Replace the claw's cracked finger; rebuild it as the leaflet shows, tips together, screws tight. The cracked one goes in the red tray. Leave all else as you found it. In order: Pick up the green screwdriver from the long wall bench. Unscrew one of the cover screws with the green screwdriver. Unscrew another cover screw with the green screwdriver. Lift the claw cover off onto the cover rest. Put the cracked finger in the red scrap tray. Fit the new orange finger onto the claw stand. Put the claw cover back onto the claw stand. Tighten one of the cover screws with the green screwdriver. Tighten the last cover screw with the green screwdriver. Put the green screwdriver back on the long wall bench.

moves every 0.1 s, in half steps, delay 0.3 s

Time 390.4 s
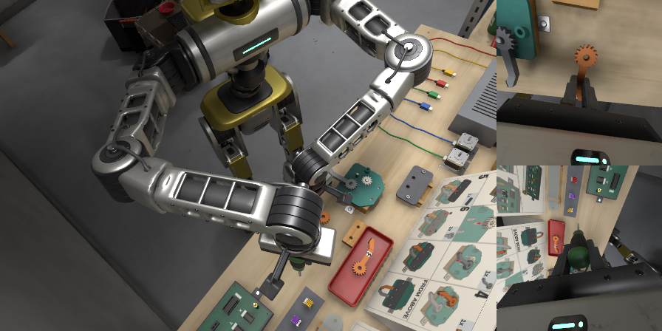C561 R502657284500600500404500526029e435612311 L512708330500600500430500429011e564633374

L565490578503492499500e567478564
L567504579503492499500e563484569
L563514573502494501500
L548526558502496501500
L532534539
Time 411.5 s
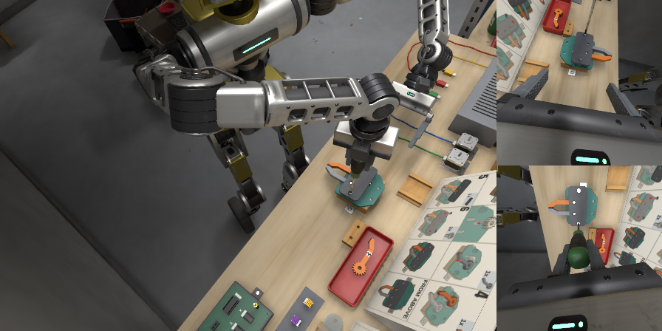C561 R538669336500600498589499455029e469597328 L566696370452565441423500563110e595634470

R502498501500382500500
R502500501500380500500
R502500501500380500500
R502500501500380500500
R504500502500380500500e502518494
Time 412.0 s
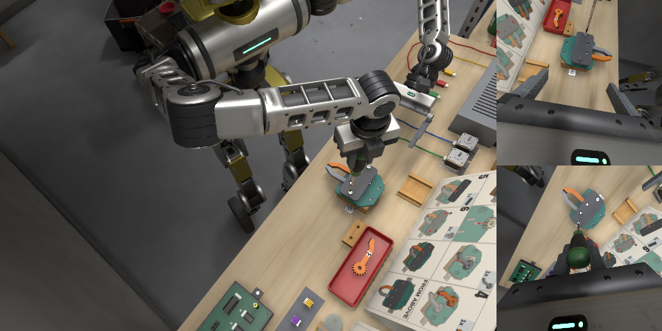C561 R538667337501600499594499533029e467600325 L566695370452565441423500563110e595634470

R502500501500380500500e504516495
R501500503500378500500e504518495
R499500502500380500500
R498502504500380500500
R499500502500380500500
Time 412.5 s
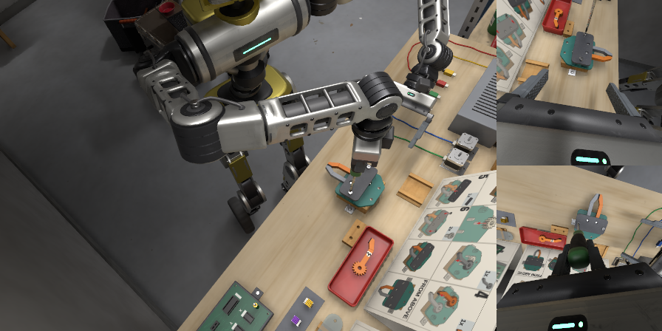C561 R539667337501600501512499599029e468606322 L566695370452565441423500563110e595634470

R499500502499378502500
R499500502500378500500
R497500501500380500500
R497500501500380500500
R497500501499380502500e503508499
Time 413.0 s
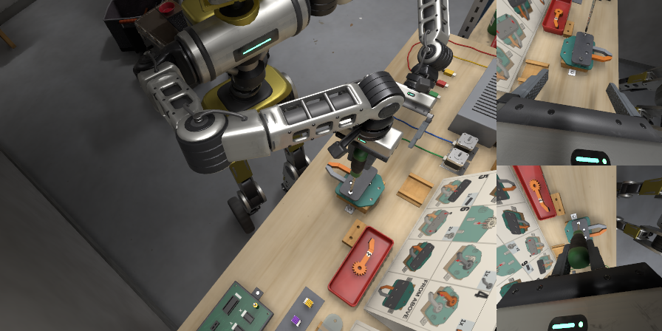C561 R539667337499600501416499554029e468612321 L566695370452565441423500563110e595634470

R497500501499378502500e503506499
R498500499500378500500e501508498
R499500497502384501500e501510498
R499498497500402500500
R498500499500426500500
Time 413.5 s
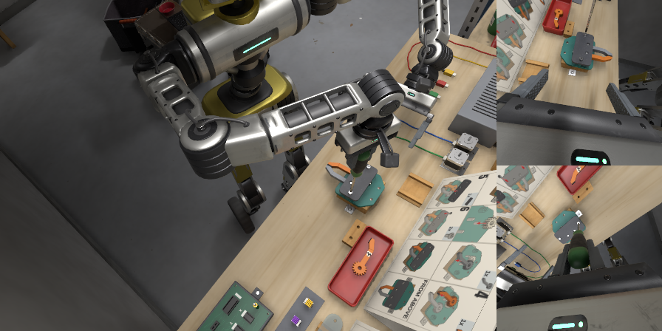C561 R538667337498600500415498448029e469615320 L566695370452565441423500563110e595634470

R498500499499460502500
R500500500500486500500
hold
R500500500500500500500
R500500500500502500500
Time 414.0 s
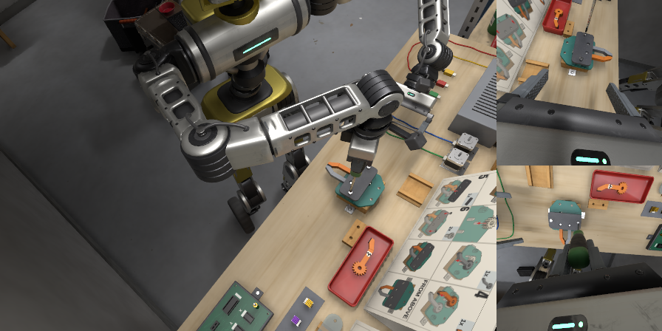C561 R538667337498600499465498406029e469617320 L566696370452565441423500563110e595634470

R502510501500516500500
R502518501500536500500
R501514503500570500500
R502508501498602499500
R502508501500618500500
R503508499501622498500
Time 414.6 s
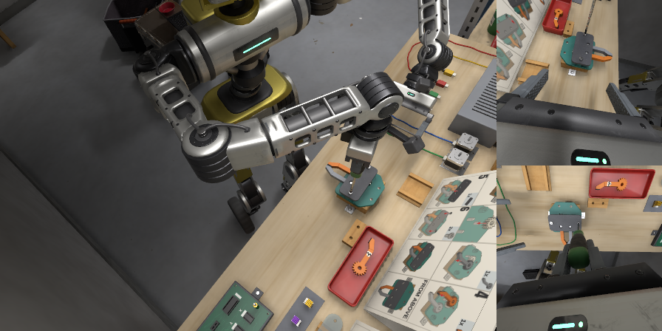C561 R538669337498600499454499411029e469618320 L566695370452565441423500563110e595634470

R503510499500622500500
R503510499500622500500e497486503
R503508499498622499500
R501508498498622499500
R501508498500622500500
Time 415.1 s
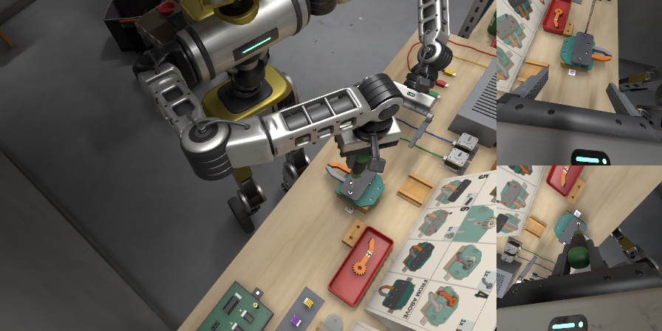C561 R538669338499600501400499494029e469616320 L566695370452565441423500563110e595634470

R502508496500622500500
R501508498500620500500
R499510497500620500500
R499510497500622500500
R499510497500622500500e500478506
